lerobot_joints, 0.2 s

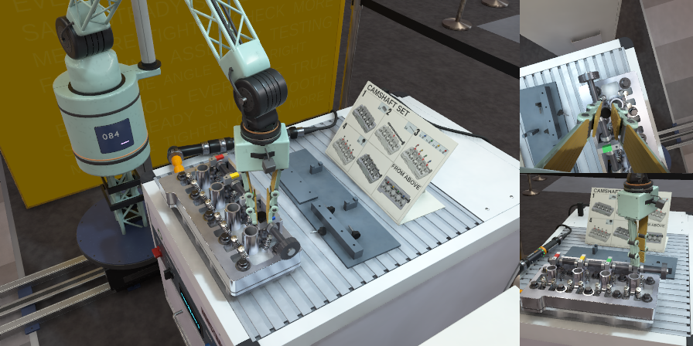R joints -13 45 92 -1 42 38, 863 196 202, 3 0 -100, -41 -91 -1, 24. Torso joints 143. Camera 1572 -215 995, -68 39 -63, 50 87 0
{"j1.pos": -13.5, "j2.pos": 44.9, "j3.pos": 91.5, "j4.pos": -0.7, "j5.pos": 42.2, "j6.pos": 38.3, "grip.pos": 14, "t1.pos": 142.9}

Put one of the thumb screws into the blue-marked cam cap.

{"j1.pos": -13.5, "j2.pos": 45.1, "j3.pos": 91.1, "j4.pos": -0.1, "j5.pos": 43.9, "j6.pos": 59.4, "grip.pos": 0, "t1.pos": 142.8}
